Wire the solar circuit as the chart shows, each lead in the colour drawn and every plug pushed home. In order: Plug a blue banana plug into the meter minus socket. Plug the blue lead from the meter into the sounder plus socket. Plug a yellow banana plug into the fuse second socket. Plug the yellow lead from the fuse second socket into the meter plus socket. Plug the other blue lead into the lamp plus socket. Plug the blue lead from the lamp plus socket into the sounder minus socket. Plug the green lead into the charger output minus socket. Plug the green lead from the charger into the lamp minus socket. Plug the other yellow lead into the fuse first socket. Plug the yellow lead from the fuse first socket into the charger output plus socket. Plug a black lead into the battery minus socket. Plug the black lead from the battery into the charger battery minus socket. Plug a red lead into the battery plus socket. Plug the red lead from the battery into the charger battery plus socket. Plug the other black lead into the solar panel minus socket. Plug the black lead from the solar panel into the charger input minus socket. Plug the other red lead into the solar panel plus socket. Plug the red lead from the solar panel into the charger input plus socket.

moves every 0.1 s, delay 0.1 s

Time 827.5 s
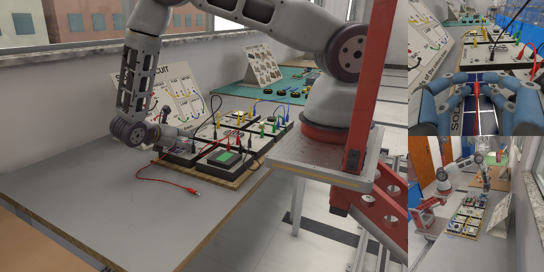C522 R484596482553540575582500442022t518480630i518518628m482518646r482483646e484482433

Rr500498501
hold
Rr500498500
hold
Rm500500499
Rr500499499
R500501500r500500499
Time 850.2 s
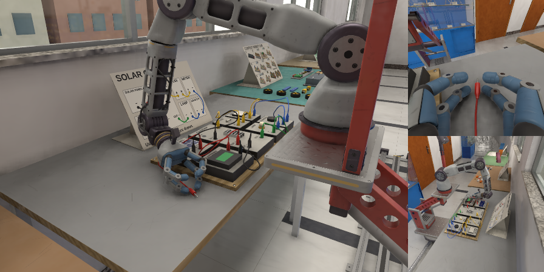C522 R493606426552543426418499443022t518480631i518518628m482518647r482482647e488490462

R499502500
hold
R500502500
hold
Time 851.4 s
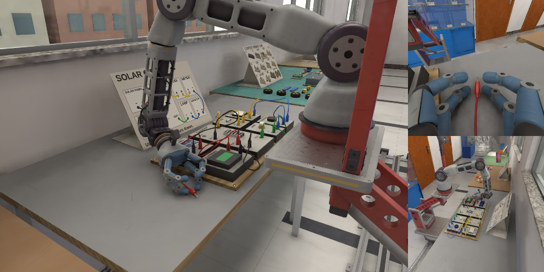C522 R493607426552543426418500443022t518480631i518518628m482518647r482482647e488490462

R500501500r500499500
hold
R500502500r500498499
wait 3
R500501500r500499501
Rr500500502
Rm500501501r500501502
Rr500502502
hold
hold
R500500499m500499499
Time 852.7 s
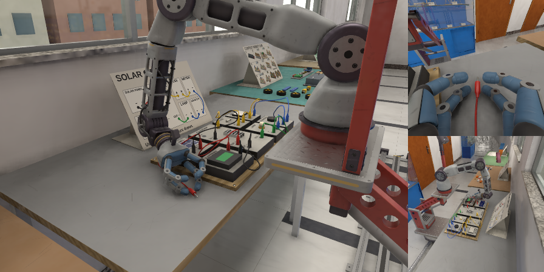C522 R493607426552543426418500443022t518480631i518518628m482519647r482483648e488490462

Rr500500499
R499500498500501499500r500498498
Rr500495498
R499501499501500499500r500497499
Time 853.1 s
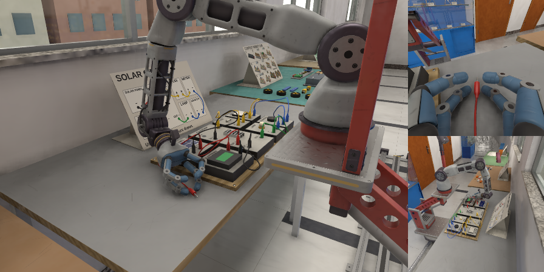C522 R492607425551543426418501443022t518480631i518518628m482517646r482482646e488490462

Rr500499500
R500502500r500502500
R500502500m500502501r500502501
hold
Rm500503502
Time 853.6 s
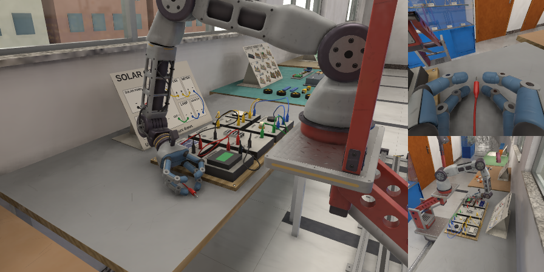C522 R492607425552543426418501443022t518480631i518518628m482517647r482482647e487491462

Rr500501500
Rm500504503
Rm500505502r500502499
Rm500506502r500501500
Rm500507502
Rm500508501r500499500
Rm500509501
Rm500509500
Rm500509501
R499502500500500500500
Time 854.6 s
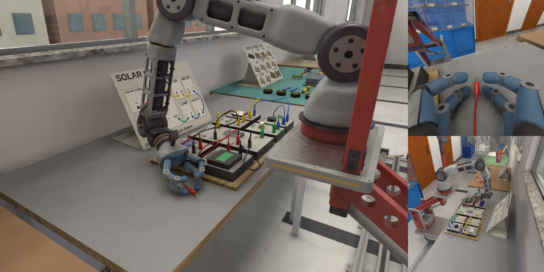C522 R492607425552543426418501443022t518480630i518518628m482519646r482482646e487491462

R499501500499500501500m500507503
Rm500503503r500500501
Rm500499502
Rm500496502r500501501
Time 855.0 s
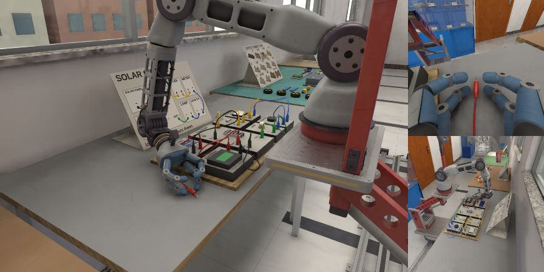C522 R492607426551542426418500443022t518480631i518518628m482520648r482481647e487491462

Rm500494501
R501502499m500492499r500502499
Rm500498497r500500499
Rm500502498
Rm500504498
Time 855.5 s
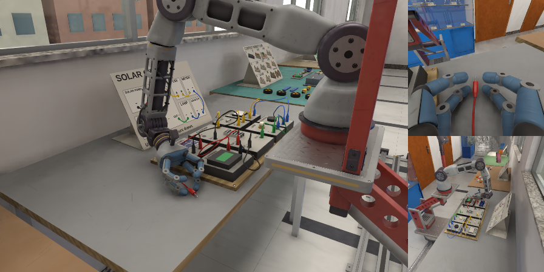C522 R492607425551542425418499443022t518481631i518518628m482518647r482483647e487491462

Rm500502498
Rm500500498r500497501
Rm500498500r500496502
Rm500493502r500506501
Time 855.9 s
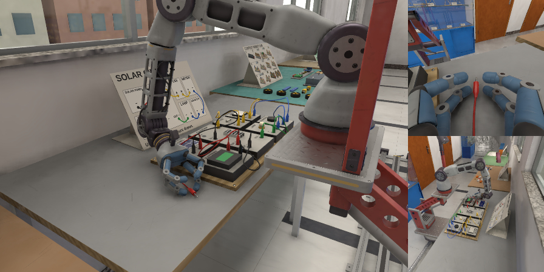C522 R492607425552542426418500443022t518480631i518518628m482520645r482483646e487491462

Rm500493501r500507501
Rm500493501r500507501
Rm500492500r500507501
Rm500495500r500509500
